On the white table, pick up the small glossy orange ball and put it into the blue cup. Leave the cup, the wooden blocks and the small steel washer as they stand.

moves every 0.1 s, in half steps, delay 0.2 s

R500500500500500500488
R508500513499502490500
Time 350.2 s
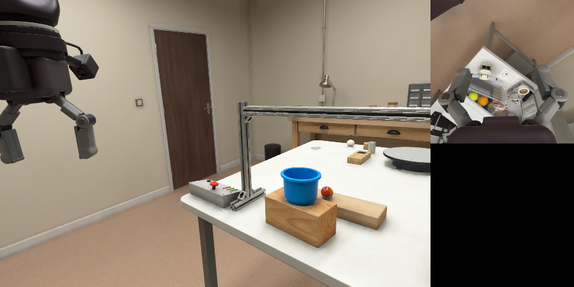C513 R459514313499600500600501495070e437465325

R519498536497506476500
R525494555496508466500
R533490566497510464500
R538488576498510468500
R543486583500512472500
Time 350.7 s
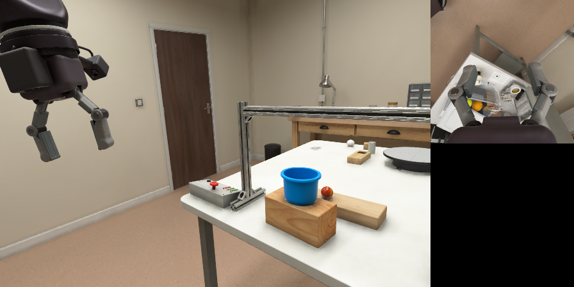C513 R464513322517598497598482490058e433465332

R548488591503514477500
R549490595506512485500
R548494593507512491500
R548496593507512495500
R546498593510512497500
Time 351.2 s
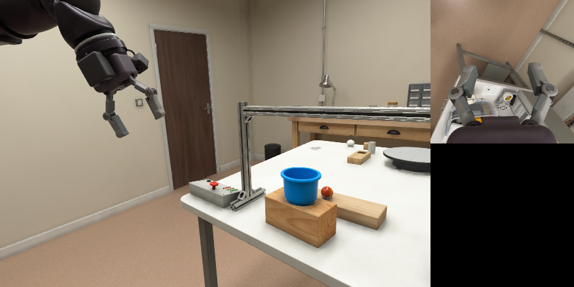C513 R476511346537593495591463479058e433465352

R546498593512512498500
R548500593512512498500
R548500593512512500500
R548500593512510500500
R548500593512510500500
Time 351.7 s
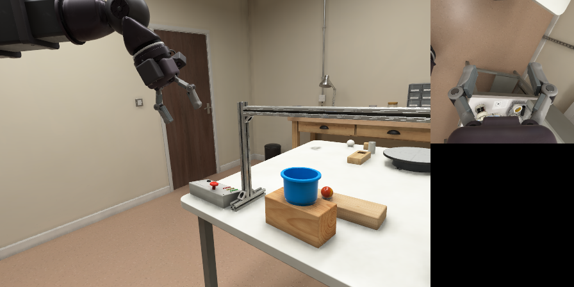C513 R489510371539592499586463465058e444465372

R548500593512510500500
R548500591512510500500
R548498591514510500500
R544498587512508500500
R530500561508506501500
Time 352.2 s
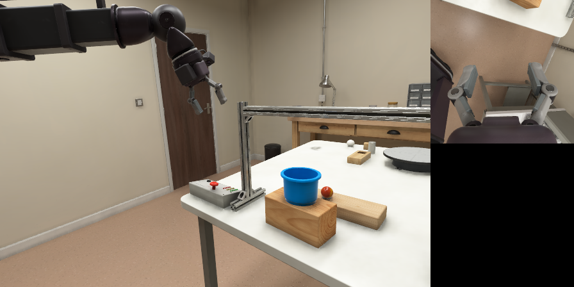C513 R503510397538592505582468452058e457465391

R514500526
hold
R498498498502500500500
hold
hold
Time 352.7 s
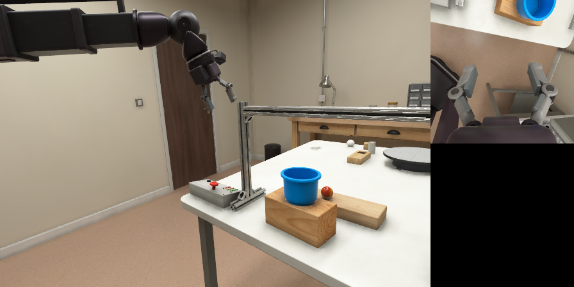C513 R508510407538592508580471448058e464465401

R502502500
R500508498e500508500
R500516500e500516500
R500524500e500524500
R500532500e500532500
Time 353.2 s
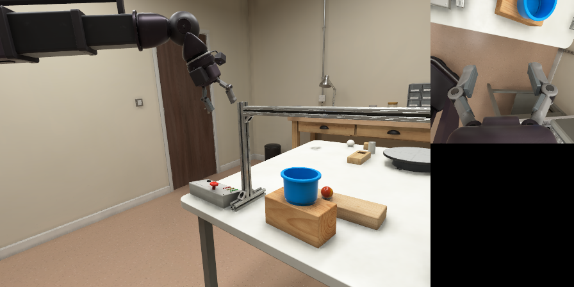C513 R508511407538592508580472448058e464466400

R500540500e500538500
R500546500e502542502
R500554502e504544501
R500554502e504544501
R500552500e502542500
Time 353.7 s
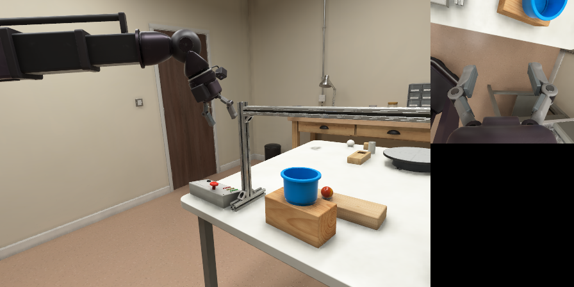C513 R508522407538592508580472448058e464476400

R500554500e502544500
R500556500e502542500
R500556500e502544500
R500554500e500542500
R500554500e500542500
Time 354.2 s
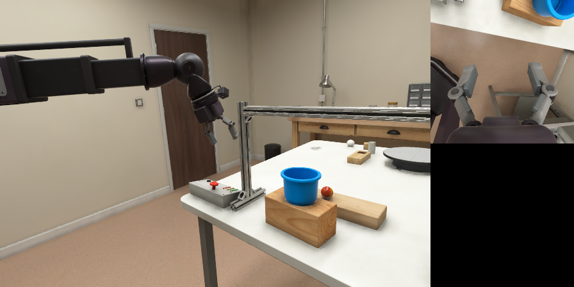C513 R508535407537593508581473448058e465488400

R500554500e500542500
R500554500e500542500
R500554502e500544500
R498554502e500544502
R500554500e500542500
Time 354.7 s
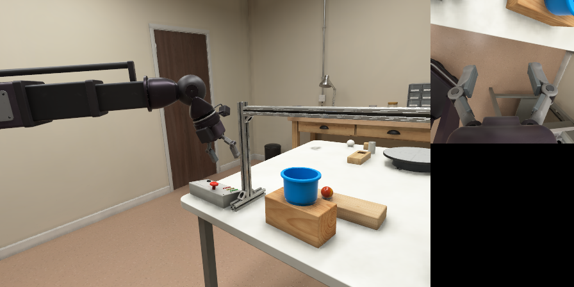C513 R508547407537593508581473448058e465500400

R500554500e500542500
R500554500e500544500
R500552500e500542500
R500554500e500544500
R500556500e502542500
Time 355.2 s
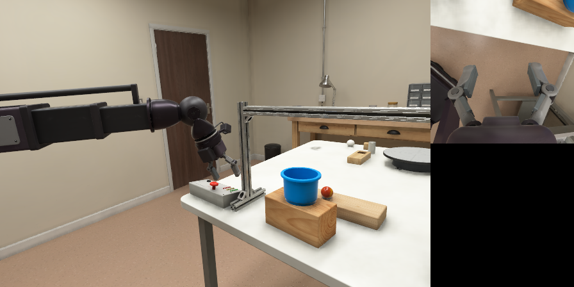C513 R508560407537593508581473448058e465513400

R500556500e500542500
R500554500e500544500
R500554500e500542500
R500552502e500542500
R500552502e500542500
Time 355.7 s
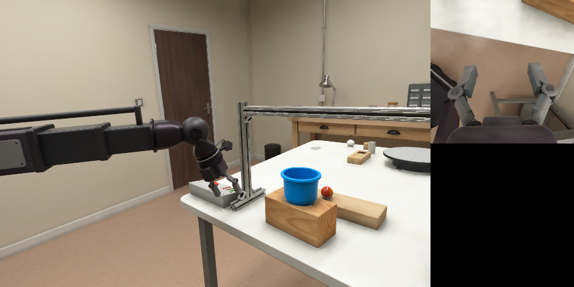C513 R508572407537593508581473448058e465526400

R500550500e498544500
R500544500e496542499
R500536500e496538499
R498524500e498524500
R500512500e498512500
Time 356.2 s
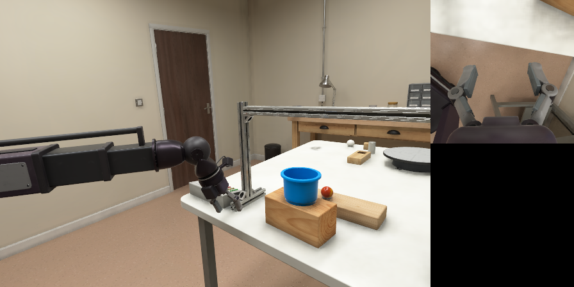C513 R508584407538592508580472448058e465538400

hold
hold
R502498502500502498500
R521490509502510488500
R541482519507520477500
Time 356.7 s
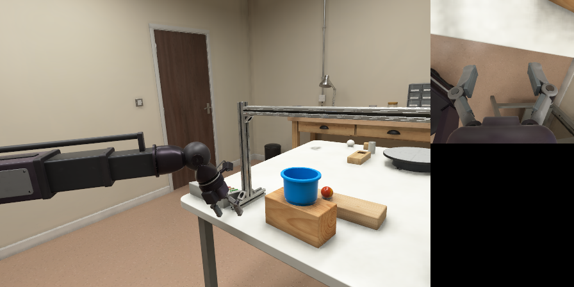C513 R508587407538592508580472448058e464542400

R549476524507524473500
R550474526507524473500
R550472526506522471500
R554468525506522471500
R563468534511524472500
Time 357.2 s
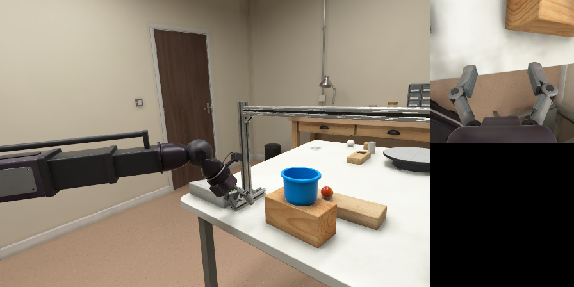C513 R520581412558581504561459432058e466542406

R572472541513522476500
R583478546516520482500
R591486549521518489500
R596492544525518493500
R596496538526518497500
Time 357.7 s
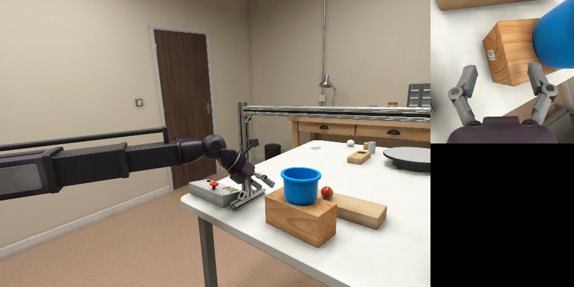C513 R540574423574567498536458417058e476542417

R586504525527520505500
R573512515528522511500
R559514504524524513500
R549516502522524515500
R542518501520526516500
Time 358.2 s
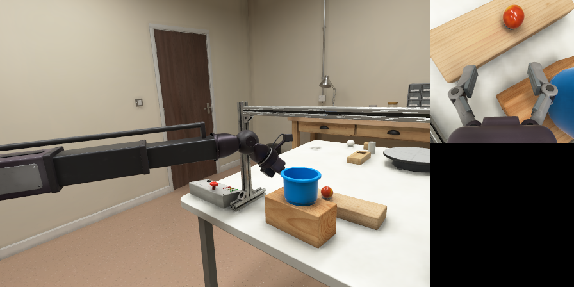C513 R563575430572569500519481404058e501542425

R540518499516528516500
R538518499514530516500
R536516499512530517500
R522510499505518509500
hold
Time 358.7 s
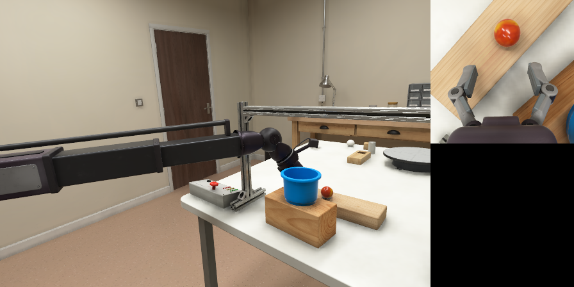C513 R575580430561579495493498400058e518542428

R498500500500500500500
hold
R502502500500502502500
R510508499505508507500
R520514495508514513500
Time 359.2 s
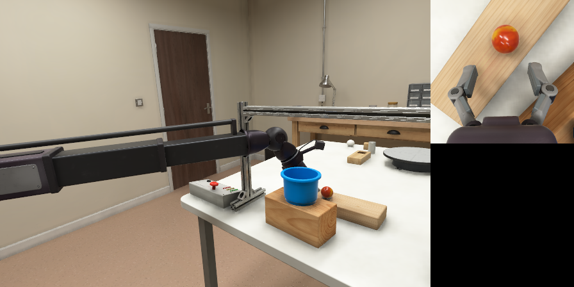C513 R576581430558581492488500401058e523542429

R528518494509514519500
R529518494511510521500
R528516494512504519500
R523512493510498515500
R513506494505496509500
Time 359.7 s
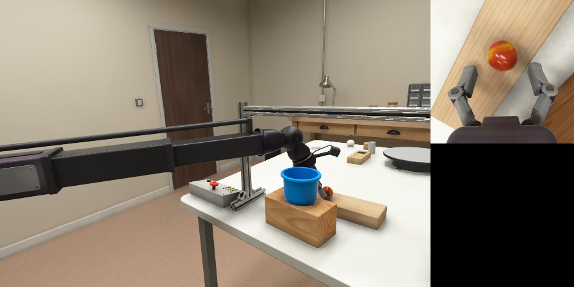C513 R583585428545589494477505403058e534542428

R504502498502498504500
hold
R500498502500500500470
hold
hold
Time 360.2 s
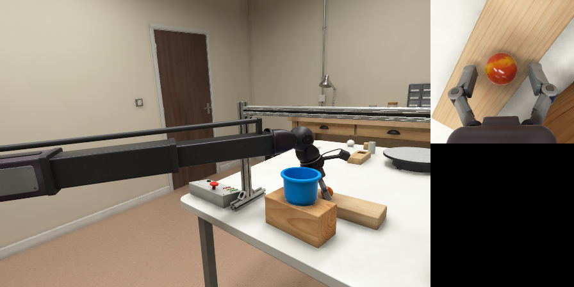C513 R585586427540592498478508403058e540542425

hold
R500500500
hold
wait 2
R500490500500506486490
R496478502500510470500
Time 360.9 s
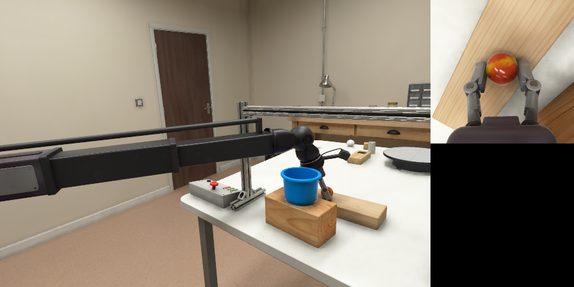C513 R585586428540592498479507403034e541541425

R485470508499506464500
R475466509502500466500
R461466509504488467500
R445466509502480471500
R436468506501474476500
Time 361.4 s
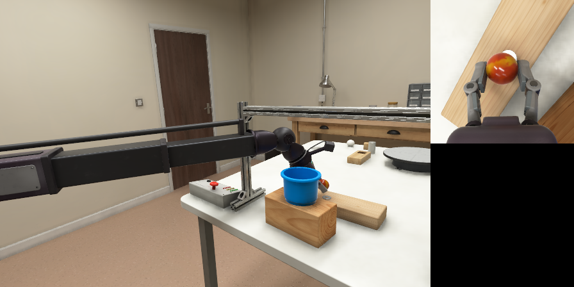C513 R581580429563578498479515403034e528542426

R436472502499472478500
R435472498499470478500
R441476496499472480500
R465484494500482488500
hold
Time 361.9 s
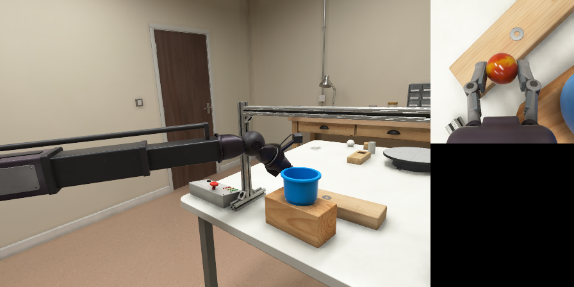C513 R566572430576564514505517401034e504541419

hold
hold
R498498500
R498490500e498490500
R500474500e500474500
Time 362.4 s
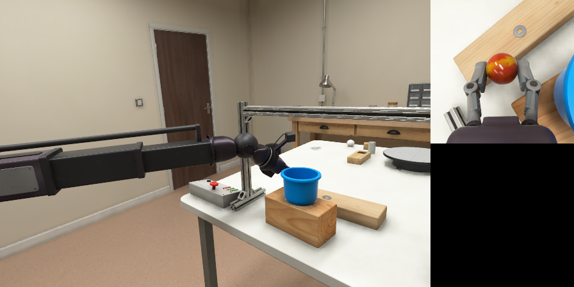C513 R561571430578559521514516402034e498542416

R500458500e498462500
R500448500e498456500
R500446500e496456501
R500454500e498458500
R500466500e502462502
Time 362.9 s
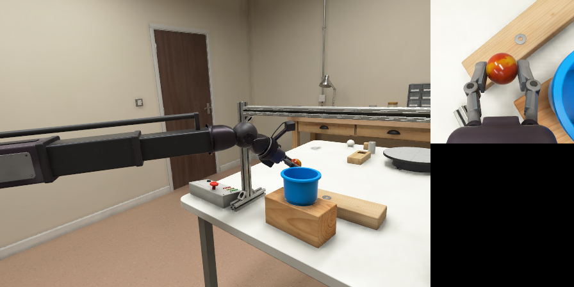C513 R561561430578559521514516402034e498534415

R500482502e500480502
hold
hold
hold
hold
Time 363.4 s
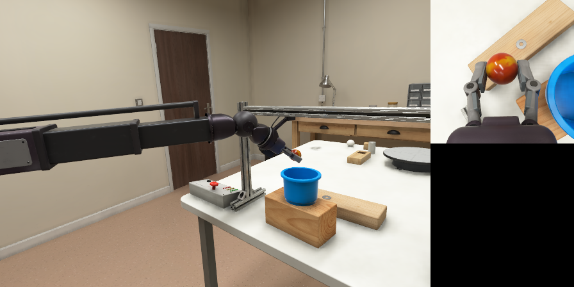C513 R561555430578560521513516402034e498526416

R497486460496502488500
R493476418493504481500
R487488401493504491500
R486510405491504505500
R491532431486502520500
R495544460486502532500
